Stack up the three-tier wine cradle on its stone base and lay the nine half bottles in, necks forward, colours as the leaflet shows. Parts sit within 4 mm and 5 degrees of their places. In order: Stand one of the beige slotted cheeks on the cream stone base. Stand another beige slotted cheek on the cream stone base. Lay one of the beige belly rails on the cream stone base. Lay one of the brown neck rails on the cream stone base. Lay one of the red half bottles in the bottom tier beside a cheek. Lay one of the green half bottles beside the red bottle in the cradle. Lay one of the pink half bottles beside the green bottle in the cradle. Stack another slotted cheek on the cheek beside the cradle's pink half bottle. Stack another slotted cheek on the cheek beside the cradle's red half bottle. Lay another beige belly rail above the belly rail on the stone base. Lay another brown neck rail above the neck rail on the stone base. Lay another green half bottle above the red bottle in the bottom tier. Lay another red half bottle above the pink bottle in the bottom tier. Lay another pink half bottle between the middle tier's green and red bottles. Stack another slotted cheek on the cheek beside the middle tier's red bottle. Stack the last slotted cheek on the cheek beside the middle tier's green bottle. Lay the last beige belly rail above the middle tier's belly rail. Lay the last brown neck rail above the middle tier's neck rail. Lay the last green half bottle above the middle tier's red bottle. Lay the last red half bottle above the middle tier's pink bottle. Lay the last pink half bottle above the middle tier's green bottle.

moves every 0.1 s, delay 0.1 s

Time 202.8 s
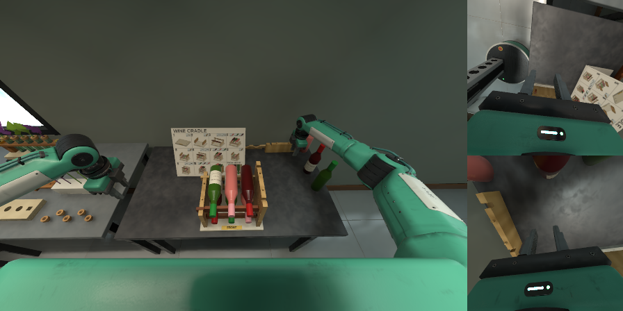C549 R583670400500600501502501400034e606595315 L396629314500600500498500600038e336572246 E500549

B551502504
B549502503
B542502502
B533501502
B521500502
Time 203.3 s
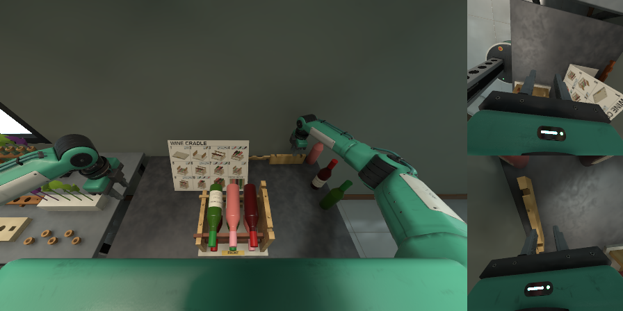C549 R583671398500600500502500400034e608595310 L396629312500600500498500600038e336570241 E500549

B510500501
hold
hold
hold
hold
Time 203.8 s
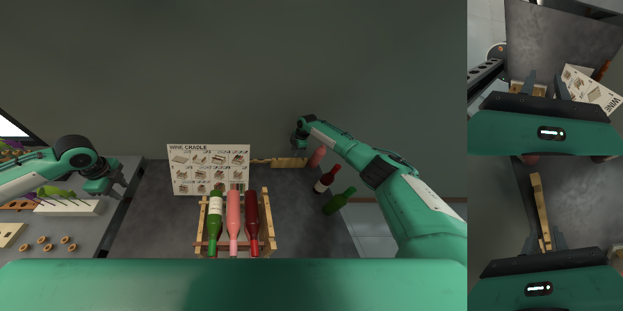C549 R583670399500600501502501400034e607595311 L396628312500600500498500600038e336571242 E500549

hold
hold
hold
R501501498
R500515499
